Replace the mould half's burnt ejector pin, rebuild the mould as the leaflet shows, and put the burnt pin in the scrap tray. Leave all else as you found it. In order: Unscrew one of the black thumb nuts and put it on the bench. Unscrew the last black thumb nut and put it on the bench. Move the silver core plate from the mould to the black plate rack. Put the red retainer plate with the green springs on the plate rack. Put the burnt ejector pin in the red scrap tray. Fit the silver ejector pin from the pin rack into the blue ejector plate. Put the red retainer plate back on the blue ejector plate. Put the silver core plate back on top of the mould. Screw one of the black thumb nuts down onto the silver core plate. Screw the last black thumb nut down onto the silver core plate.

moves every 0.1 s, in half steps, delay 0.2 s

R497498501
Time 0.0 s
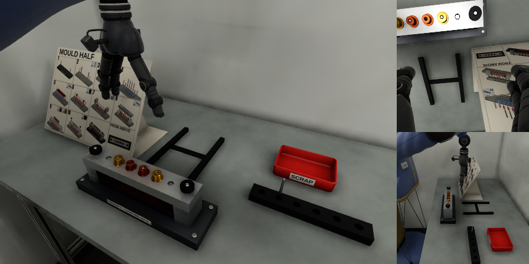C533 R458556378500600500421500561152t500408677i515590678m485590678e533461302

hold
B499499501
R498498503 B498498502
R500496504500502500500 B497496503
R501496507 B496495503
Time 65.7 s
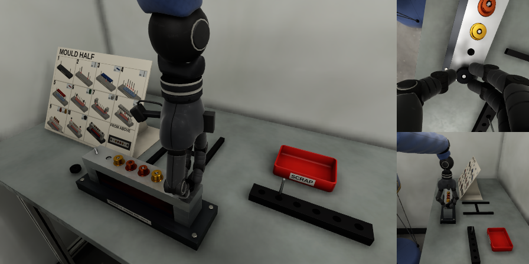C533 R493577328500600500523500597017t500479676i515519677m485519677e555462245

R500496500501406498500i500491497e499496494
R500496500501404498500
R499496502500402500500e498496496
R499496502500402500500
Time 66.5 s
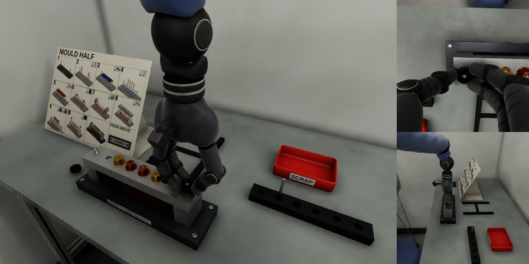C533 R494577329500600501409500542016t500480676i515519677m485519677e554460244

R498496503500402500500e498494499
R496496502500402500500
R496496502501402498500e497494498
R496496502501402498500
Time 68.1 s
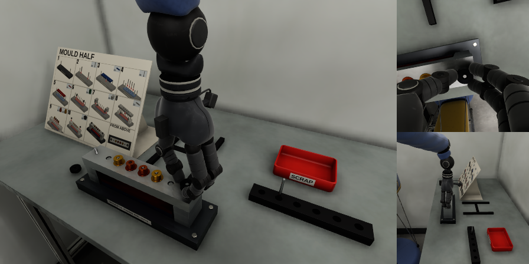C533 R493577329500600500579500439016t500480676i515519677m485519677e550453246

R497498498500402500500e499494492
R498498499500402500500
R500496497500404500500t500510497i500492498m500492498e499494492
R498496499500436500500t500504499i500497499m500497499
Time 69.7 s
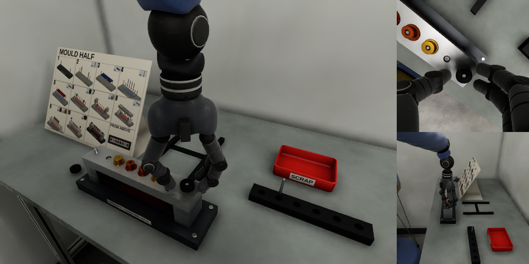C533 R493576329500600500600500504037t500469676i515530678m485529678e549451245

R498496503500600500500m500500501e507510498
R499498502500598500500
R500498500500598500500e507512498
R498498499500598500500
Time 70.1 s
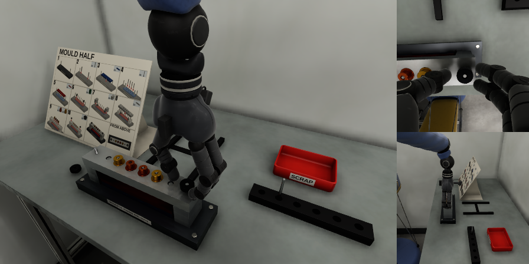C533 R493576329499600500583500444037t500469676i515530678m485529678e550453245

R498496499500598500500e505512497
R500498500500598500500
R500496500500600500500e507512495
R500498497500600500500
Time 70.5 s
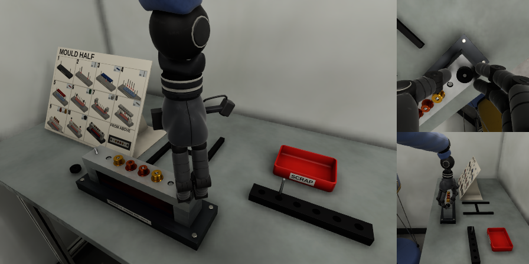C533 R493576329499600500516500401037t500469676i515530678m485529678e551454245

R500498497500598500500e505510497
R500498497500598500500
R498496499500598500500
R497498498500598500500e504510498
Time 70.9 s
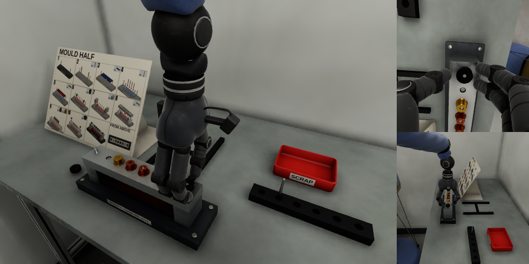C533 R494576329500600501446500416037t500469676i515530678m485529678e552456244

R497498498498598499500
R498496496498598499500
R498496496500600500500e506512492
R497496498502600501500
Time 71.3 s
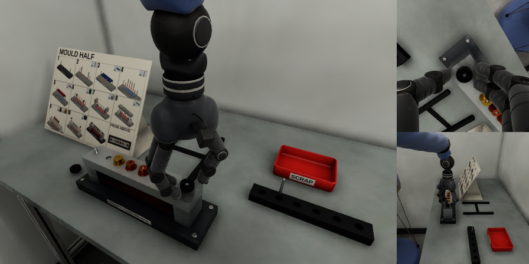C533 R494576329500600500404500473037t500469676i515530678m485529678e553458244

R497496498500598500500e507510495
R497498498500598500500
R497498498500598500500e505510497
R495498496500598500500
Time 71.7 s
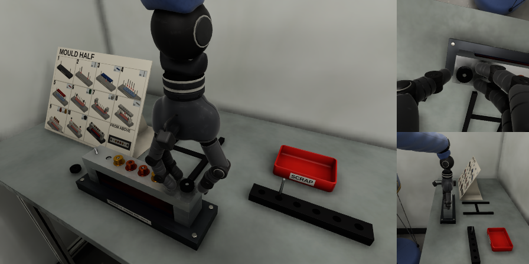C533 R494576329500600500410500544037t500469676i515530678m485529678e554459244

R494498498500596500500e505510497
R496498499500596500500
R496496499500596500500e505508497
R496496499500594500500
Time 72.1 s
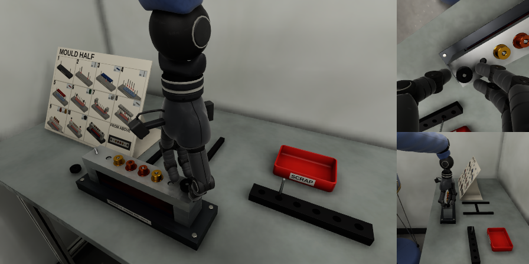C533 R494576328500600500462500592037t500469676i515530678m485529678e555461244

R494498501500580500500t500506501i500493500m500492500e505508497
R496502499500546500500t500511501i500487500m500487500
R498502499500518500500t500512500i500487500m500487500
Rt500506499i500496499m500496499
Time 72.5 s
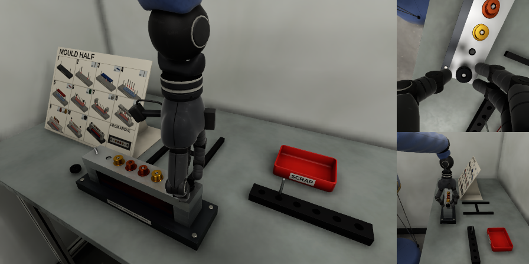C533 R493576328500600500523500597031t500472677i515527678m485526679e555462245

Rt500506497i500496498m500496498
Rt500511495i500493496m500493496
Rt500515494i500488496m500489496
R497496500500484500500i500489496
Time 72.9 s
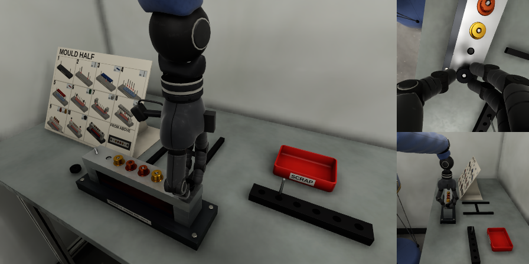C533 R494577328500600500526500597019t500478677i515520678m485519678e555462244

R498496499500446500500e502500494
R498496499500416500500m500491497
R498494499501406498500e501496493
R499496502501404498500
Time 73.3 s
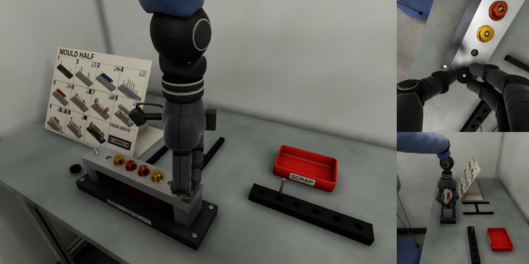C533 R494577328500600500501500600016t500480676i515519678m485518677e555462244

R499496502500404500500e499496494
R500496500500404500500
R500496500500406500500e499498494
R499496502500404500500
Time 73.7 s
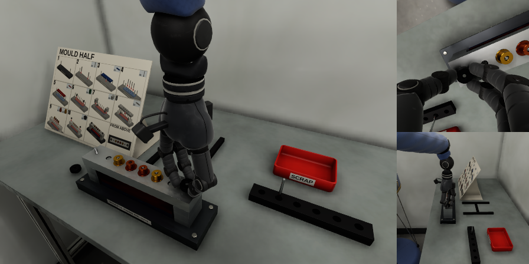C533 R494577328500600500436500577016t500480676i515519678m485518678e555461244

R499496502501402498500e498496499
R499496502501400498500
R497496500500402497500e497494500
R499496502498402499500
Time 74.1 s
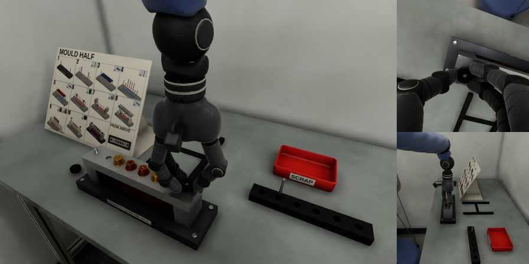C533 R494577329500600501401500516016t500480676i515520678m485518678e554460244

R498496503500400500500e496494499
R496496502500400500500
R497496500501402498500
R497496500501402498500e496492499
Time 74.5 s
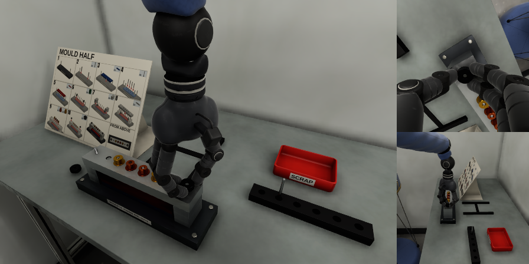C533 R494577329500600500411500454016t500481676i515520678m485518678e553458244

R496496499501402498500
R496496499500400500500
R497498500500400500500e498498499
R496498499501402498500
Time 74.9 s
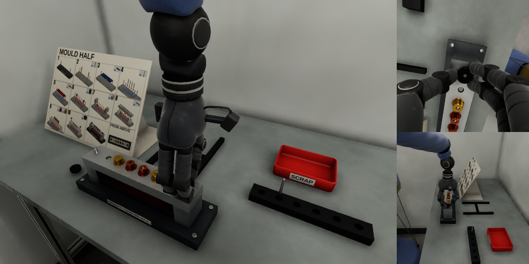C533 R493577329500600501473501404016t500480676i515520678m485518678e552456245

R496496499501402498500e497492498
R497498498500402500500
R497498498500400500500e498496496
R498496499501400498500
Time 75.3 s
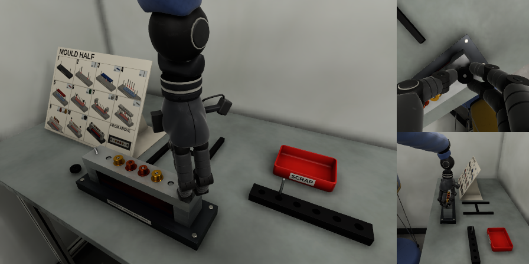C533 R493577329500600500544500410016t500480676i515520678m485518678e551454245

R498496499501402498500e498494496
R498498499500402500500
R498498499500400500500e499496494
R498498499500400500500
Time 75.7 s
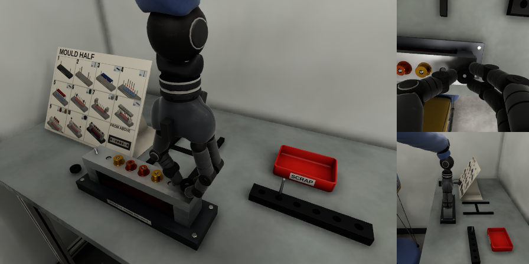C533 R493577329500600500592500462016t500480676i515519677m485518678e550453245

R498496499501402498500e498494493
R500496500501418498500t500507497i500494498m500494498
R499494502500454500500t500501500i500499500m500499500
R499492502500484500500t500499500i500502500m500502500
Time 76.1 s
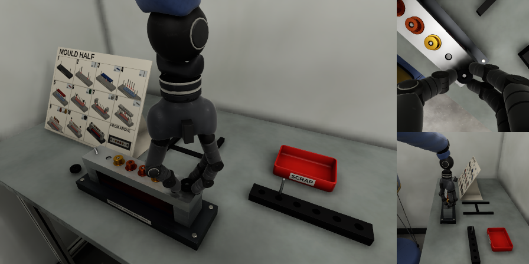C533 R493577328500600500595500532016t500480676i515519677m485518678e549451245

Rt500498500i500503500m500503500
Rt500498499i500504500m500504500
Rt500495499i500508500m500509500
Rt500492499i500508500m500509500
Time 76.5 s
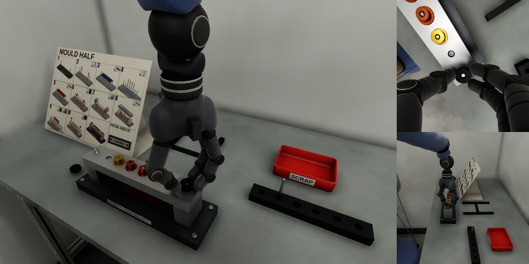C533 R493576329500600500590500544022t500476677i515521677m485520678e549450244

R496498499500504500500t500494500
R496498499500534500500
R497498500500572500500e504508498
R499498502500592500500m500501500
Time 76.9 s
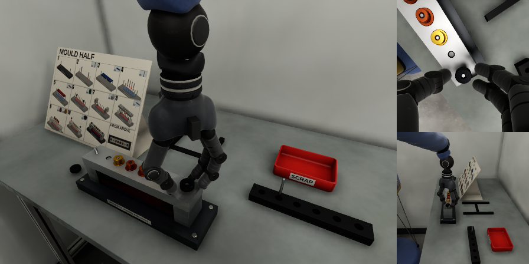C533 R493576329500600500590500543036t500469676i515528678m485528678e549450244

R499496502500598500500e507510498
R497498500500600500500
R496496502500598500500e506512499
R498498503500598500500
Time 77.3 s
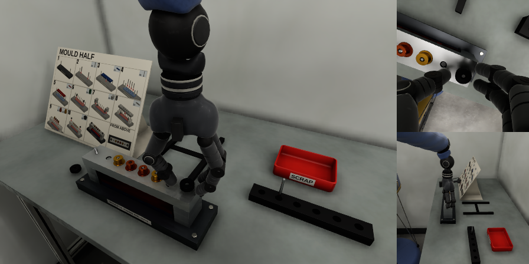C533 R493576329500600500597500475038t500469676i515529678m485529678e550452245

R499496502500598500500e505508497
R499498502500600500500
R499498502501600498500
R500498500500598500500e508514496
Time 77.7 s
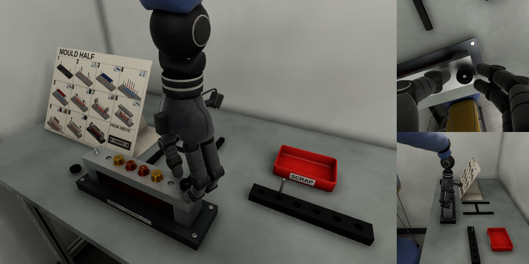C533 R493576329499600500556500417038t500469676i515529678m485530678e551453245

R500496497500598500500
R500496497500598500500e505508494
R498498499500598500500
R498498499500598500500
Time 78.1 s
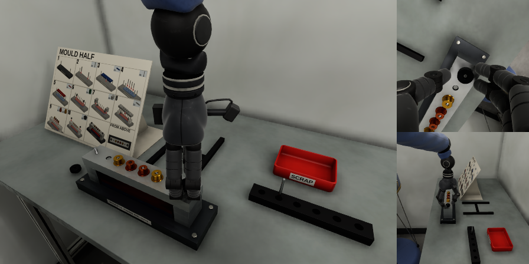C533 R493576330500600501486500401038t500469676i515529678m485530678e552455245

R500498497500598500500e508514496
R500498497500598500500
R498496499500600500500e505510497
R497498498500600500500
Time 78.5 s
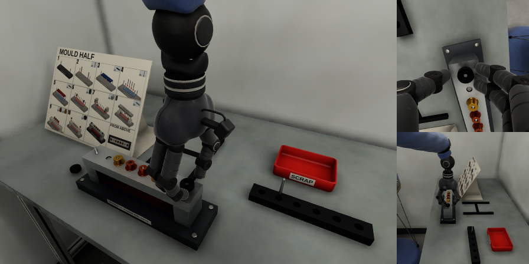C533 R494576329500600501424500435038t500469676i515529678m485530678e553457244

R497496498500598500500e505512497
R497498498500598500500
R497498498500598500500e505508497
R495498496500598500500
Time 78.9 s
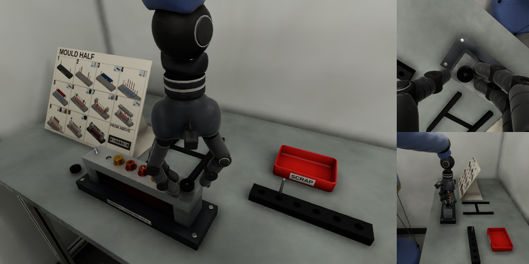C533 R494576329500600501400500502038t500469676i515529678m485530678e554459244

R495496496500598500500e505510494
R497496498500600500500
R497498498500598500500e507510495
R496498499500596500500
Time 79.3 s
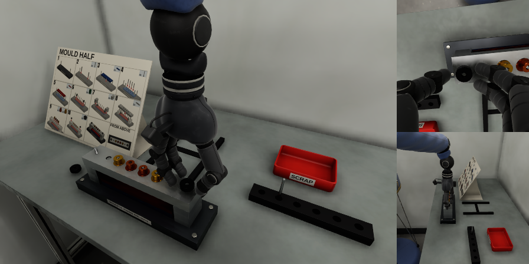C533 R494576329501600500427500568038t500469676i515529678m485530678e554460244

R494498498500594500500e507512498
R494498498502594501500e505510494
R494496498502590501500t500503500i500498500m500497500
R496498499500562500500t500511500i500489500m500489500
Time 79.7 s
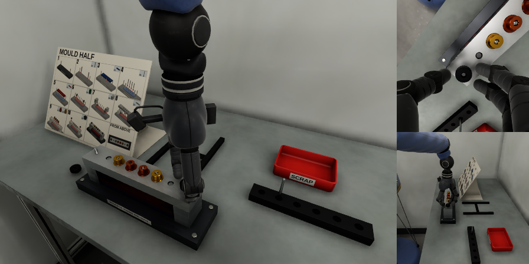C533 R494576328501600500489500599038t500469676i515529678m485530678e555461244

R496502499500526500500t500511500m500489500
R497502500500506500500t500511500i500489500m500488500
Rt500500499i500501500m500501500
Rt500504498i500500499m500500499
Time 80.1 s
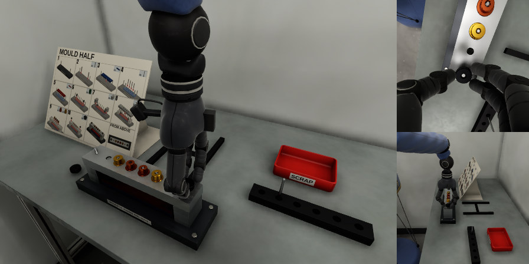C533 R493577328500600500526500597020t500477677i515520678m485520678e555462244

Rt500509496i500495497m500496497
Rt500513495i500491497m500491497
Ri500492497
R497496500500482500500t500513496i500492498m500492498
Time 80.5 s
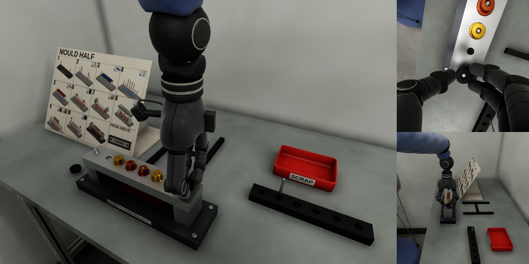C533 R494577328500600500526500597018t500478676i515519677m485519677e555463244

R500496500500446500500e499498494
R500496500500416500500t500513495
R499496502500406500500i500492497e499496494
R499496502500404500500
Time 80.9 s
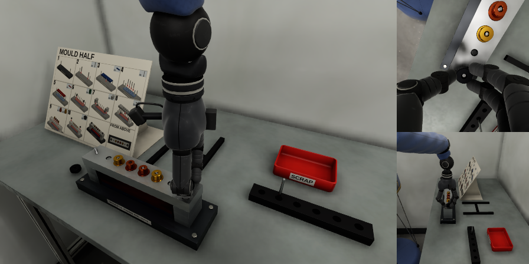C533 R494577328500600500501500600016t500479676i515519677m485518677e555462244

R499496502501404498500e498496496
R500496503501404498500
R500496503500404500500e500496497
R500496503500402500500
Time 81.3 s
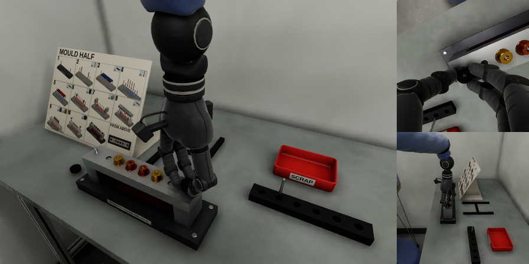C533 R494577329500600500436500577016t500479676i515519677m485518677e555461244

R500496503501402498500e497494498
R499496502501402498500
R498496503500400500500e497496500
R498498503500400500500
